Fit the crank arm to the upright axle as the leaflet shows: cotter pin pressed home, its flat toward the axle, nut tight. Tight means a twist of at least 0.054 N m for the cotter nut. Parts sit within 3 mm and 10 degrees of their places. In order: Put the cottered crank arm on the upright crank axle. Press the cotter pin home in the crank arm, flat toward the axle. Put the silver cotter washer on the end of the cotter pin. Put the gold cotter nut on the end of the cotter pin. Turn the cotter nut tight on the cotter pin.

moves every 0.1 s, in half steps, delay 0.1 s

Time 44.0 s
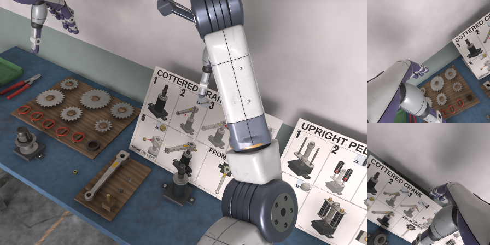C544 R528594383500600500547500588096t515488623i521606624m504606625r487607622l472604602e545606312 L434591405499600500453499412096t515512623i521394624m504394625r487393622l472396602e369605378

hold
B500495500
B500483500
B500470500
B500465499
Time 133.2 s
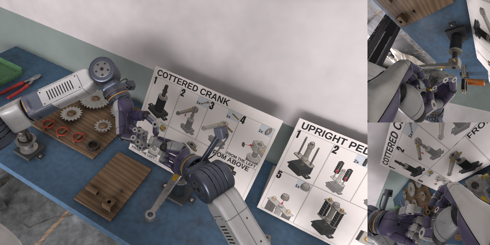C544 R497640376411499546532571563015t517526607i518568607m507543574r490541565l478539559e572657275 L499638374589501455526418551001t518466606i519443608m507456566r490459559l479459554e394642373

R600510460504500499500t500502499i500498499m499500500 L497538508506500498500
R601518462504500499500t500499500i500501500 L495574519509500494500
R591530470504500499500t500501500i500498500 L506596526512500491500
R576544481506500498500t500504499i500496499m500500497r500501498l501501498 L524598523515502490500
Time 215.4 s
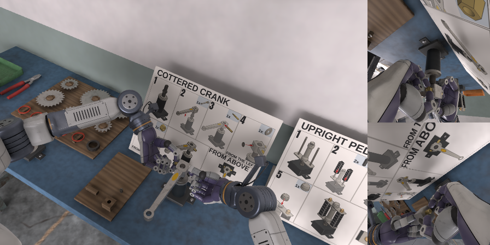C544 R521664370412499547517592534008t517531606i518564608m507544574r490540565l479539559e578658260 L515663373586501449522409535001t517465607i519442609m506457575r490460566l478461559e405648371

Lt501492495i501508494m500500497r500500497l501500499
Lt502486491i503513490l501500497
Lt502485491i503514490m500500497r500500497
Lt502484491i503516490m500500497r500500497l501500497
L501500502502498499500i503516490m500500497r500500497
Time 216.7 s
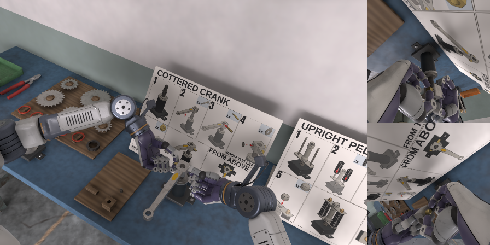C544 R521664370412499547517592534008t517531606i518564608m507544574r490540565l479539559e578658260 L515663373586501450511402517000t518464606i518443608m507457565r490459557l479460552e400649371

Lt500503500i500497500
Lt500505502i499496500
hold
Lt500501500i500497500m500500502r500500502l501500502
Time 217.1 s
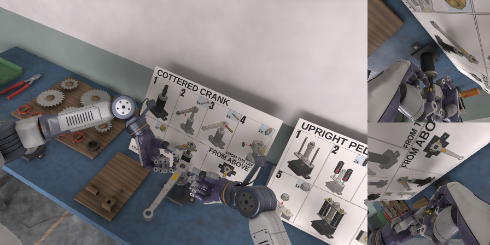C544 R521664370412499547517592534008t517531606i518564608m507544574r490540565l479539559e578658260 L515663373586501450511402517006t518469607i518440608m507457567r490460558l479461553e400649371

Lm500500505l500500503
Lm500500506r500499504l500501503
L499500498498500501500l500500502
L499500498497500503500m500500503r500499503l500500502
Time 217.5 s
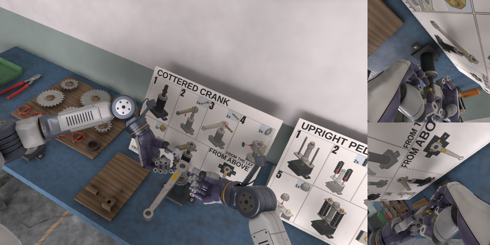C544 R521664370412499547517592534008t517531606i518564608m507544574r490540565l479539559e578658260 L515663373586501450511402517007t518469607i518437608m507457572r491460562l479461556e400649371

L500500500493500505500r500500502
L500498500490500506500r500500502l500500502
Lr499500502
Ll500500502
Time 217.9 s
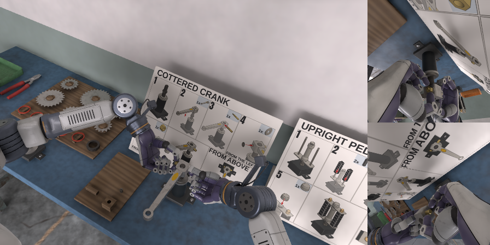C544 R521664370412499547517592534008t517531606i518564608m507544574r490540565l479539559e578658260 L515663373586501450514404522007t518469607i518437608m507457574r491460565l478461558e401649371

Lr500500501
hold
R502500499t500498500i499502499 L498500501
R510500494 L490500506
R521500487t500494500i499505500 L477500511t499505501i499495500
R528500478t499494501i499505500 L461498520
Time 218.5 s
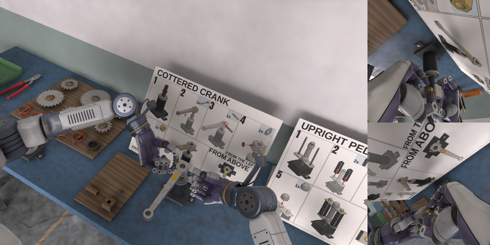C544 R522664370412499547517592534010t517529606i517565607m507544574r490540565l479539559e578658259 L514663374586501450515404522007t518469607i518437608m507457574r490460566l478461560e401648371

R528500467496500501500t500495500 L448494525t499505499i499495499
R498498445486500508500t500498500i500502500 L440482524t498514503i498486502
R464492424475500512500 L436470517t498516511i498479515
R446490418470498516500 L433460511t499518516i499486515
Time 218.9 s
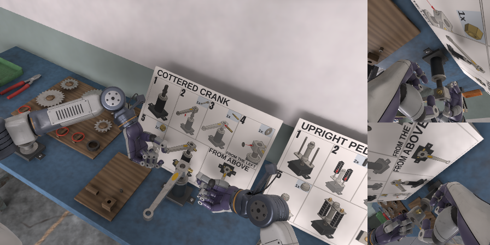C544 R526664363412500547515594530018t517523606i517570608m507544574r490540565l479539559e580656252 L504661378586501450515404522019t517477608i517429609m507457574r490460566l478461560e393648370

R443492428468498517500 L432460508
R443498458472498515500e503490503 L434462507i500498503
R444500490477498511500 L438466507t500501501i500497501
R451500511488498507500 L461478505t500501500
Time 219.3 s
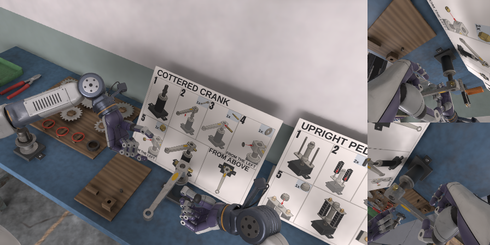C544 R514662348412500547504600509018t517523606i517570608m507544574r490540565l479539559e582654247 L490653380587502450515404522045t516495623i515413624m507457574r490460566l478461560e381644369

R458500519
R472500515498500501500
R480500510
R490500506
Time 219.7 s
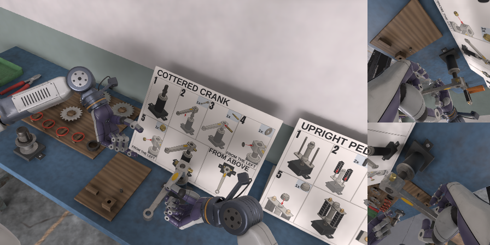C544 R505662351411500546501600503018t517523606i517570608m507544574r490540565l479539559e580655255 L485650381586501450515404522047t515496623i515411624m507457574r490460566l478461560e378642368

hold
hold
Rt500505500i500495500
hold
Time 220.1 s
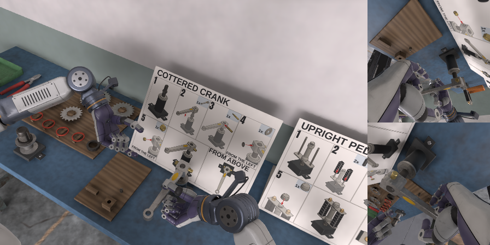C544 R504662352411500546501600503018t517524606i517570608m507544574r490540565l479539559e580656256 L485650381586501450515404522047t515496623i515411624m507457574r490460566l478461560e378642368

Ri500495500
Ri500495500
Rt500501500i500495500
Rt501502500i501495500
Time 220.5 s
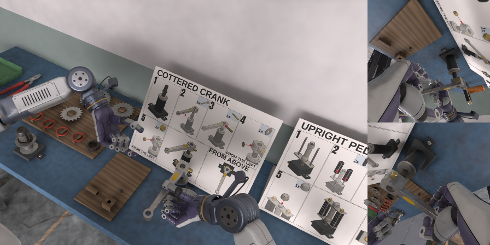C544 R504662352411500546501600503010t517529606i518563608m507544574r490540565l479539559e580656256 L485650381586501450515404522047t515496623i515411624m507457574r490460566l478461560e378642368

Rt501503500i501495500
Rt500504500i501495500
Rt500504500i500500499
Rt500504500i500501499
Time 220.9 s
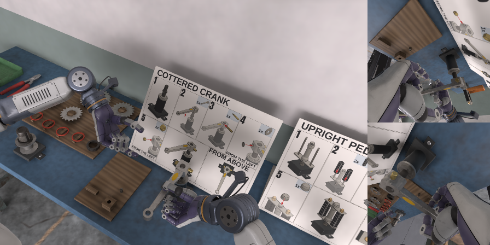C544 R504663352411500546501600503004t518532606i519559609m507544574r490540565l479539559e580656256 L485650381586501450515404522047t515496623i515411624m507457574r490460566l478461560e378642368

Rt500503500
Rt500503500
Rt500499499i500499499
Rt500501498i500496498m500500499r500501499l500500499
Rt501504497i501494497m500500497r500500497l500500497
Rt501506497i501493497l501500497
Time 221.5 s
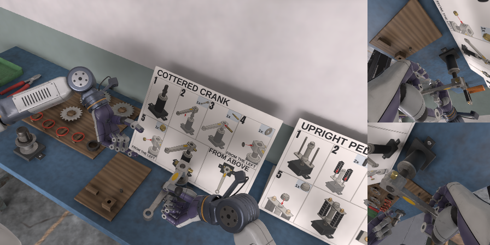C544 R504662352411500546501600503002t518535606i518560607m507544574r490540565l479539559e580656256 L485650381586501450515404522047t515496623i515411624m507457574r490460566l478461560e378642368

Rm500500497r500500497
Rm500500497r500500497l501501498
Rm500500497l500500498
Rm500500497r500500497l500500498
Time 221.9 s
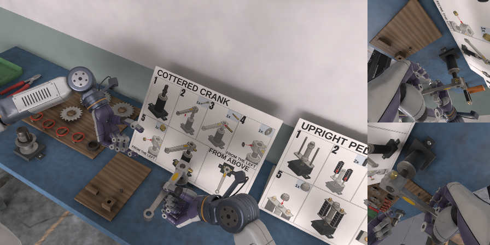C544 R504663352411500546501600503001t518535605i518559607m507544570r491540561l479539556e580656256 L485650381586501450515404522047t515496623i515411624m507457574r490460566l478461560e378642368

Rt500505498m500500497l500500498
R502498499m500500497r500501497l500501498
hold
R502500499m500501497l500501499
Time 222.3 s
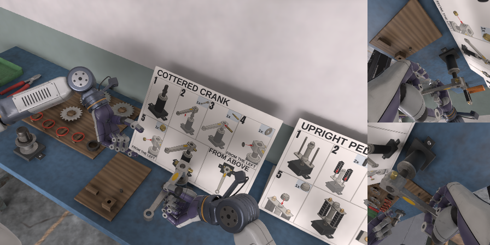C544 R504663352411500546501600503001t518536606i518559607m507544566r491540558l479540553e580656256 L485650381586501450515404522047t515496623i515411624m507457574r490460566l478461560e378642368

R502500499r499501499l500501499
hold
hold
Rr500501499l500501499
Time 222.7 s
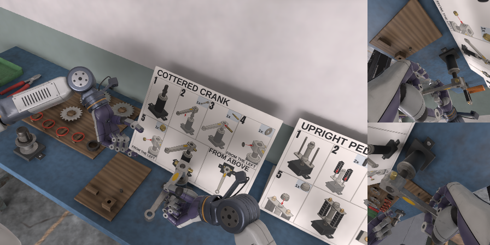C544 R504663352411500546501600503001t518536606i518559607m507545563r490542556l478542551e580656256 L485650381586501450515404522047t515496623i515411624m507457574r490460566l478461560e378642368

Rt500504498i501495498
Rt500501499i500498499l501500500
Rt500499500i500501500r500499501l500499501
Rt500496502i500503500
Rt500495502i499505500
Rt499490501i498511500m500499505r500499504l500500502
Rt499491500i499508500m500498507l501497503
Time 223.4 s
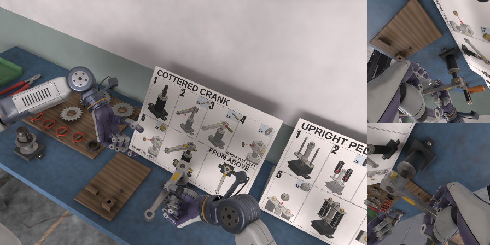C544 R504662352411500546501600503008t518531607i518564608m507545563r490541557l478541552e580656256 L485650381586501450515404522047t515496623i515411624m507457574r490460566l478461560e378642368

Rm500499508r500500507l501499505
Rt500498499m500500506
Rl500500502
Rm499500502r500500502l500500502
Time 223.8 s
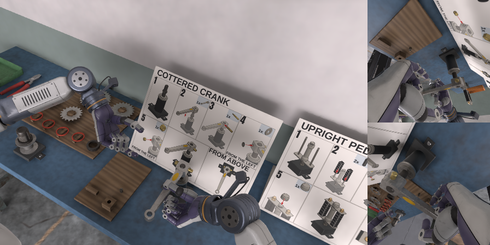C544 R504662352411500546501600503018t517524607i517570608m507543572r490540564l479540557e580656256 L485650381586501450515404522047t515496623i515411624m507457574r490460566l478461560e378642368

hold
R504500499m500500501l500500502
R521500487
R541498478t499495500i499506500
R553490471t498487508i498516512
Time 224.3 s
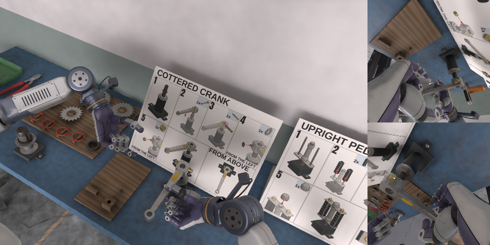C544 R507662350411500546501600503018t517524606i517571608m506543574r490540566l479539559e580655254 L485650381586501450515404522047t515496623i515411624m507457574r490460566l478461560e378642368

R553480466t499484515i499515516
R551464460t499487515
R549450455i500504504
R550440452i500502501
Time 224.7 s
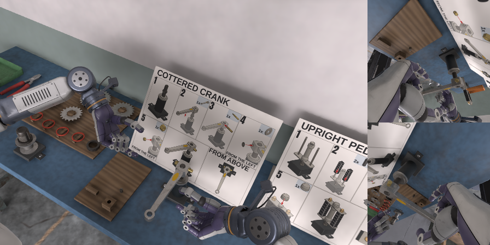C544 R518657342412500547501600502044t515506622i515587623m506543574r490540566l479539559e584650244 L485650381586501450515404522047t515496623i515411624m507457574r490460566l478461560e378642368

R547442456
R530464473t500499500
hold
R500500500
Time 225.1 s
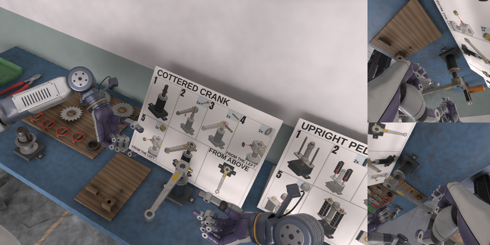C544 R526647335412500547501600503046t515505624i515589624m506543574r490540566l479539559e587643234 L485650380586501450515404522047t515496623i515411624m507457574r490460566l478461560e378642368

Rt500499500
R500500500
hold
hold
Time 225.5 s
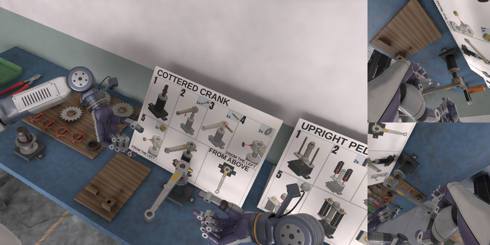C544 R526647335411500546501600503047t515504623i515589624m506543574r490540566l479539559e587643234 L485650381586501450515404522047t515496623i515411624m507457574r490460566l478461560e378642368

hold
hold
hold
hold
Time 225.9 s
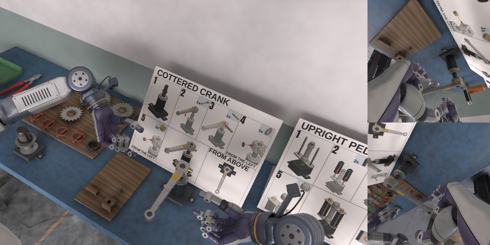C544 R526647335411500546501600503047t515504623i515589624m506543574r490540566l479539559e587643234 L485650381586501450515404522047t515496623i515411624m507457574r490460566l478461560e378642368

hold
hold
hold
hold
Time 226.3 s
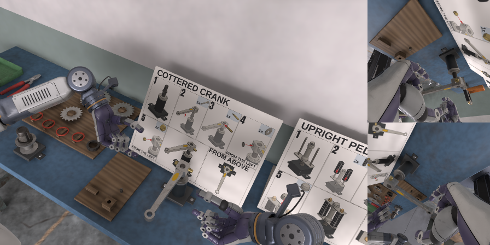C544 R526647335411500546501600503047t515504623i515589624m506543574r490540566l479539559e587643234 L485650381586501450515404522047t515496623i515411624m507457574r490460566l478461560e378642368

done
